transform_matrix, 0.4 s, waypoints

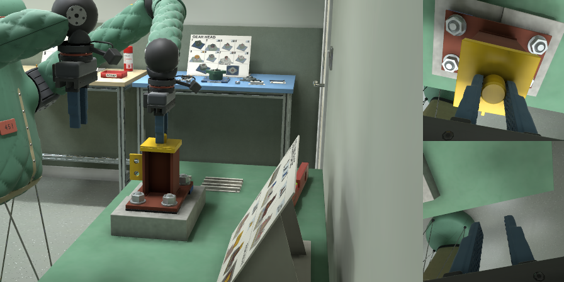R 659 -521 334, 0 0 -100, 14 -99 0, 28. L 698 -170 221, -1 0 -100, 14 -99 0, 27. Camera 1267 -1611 602, -28 93 -24, 96 29 2
right matrix: 0.990 0.143 -0.002 0.659 0.143 -0.990 0.001 -0.521 -0.001 -0.002 -1.000 0.334; gripper: 0.028
left matrix: 0.990 0.141 -0.014 0.698 0.141 -0.990 0.001 -0.170 -0.014 -0.003 -1.000 0.221; gripper: 0.027

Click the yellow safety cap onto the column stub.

right matrix: 0.990 0.143 -0.001 0.658 0.143 -0.990 0.000 -0.520 -0.001 -0.001 -1.000 0.335
left matrix: 0.990 0.141 -0.014 0.698 0.141 -0.990 0.000 -0.169 -0.014 -0.002 -1.000 0.213; gripper: 0.001
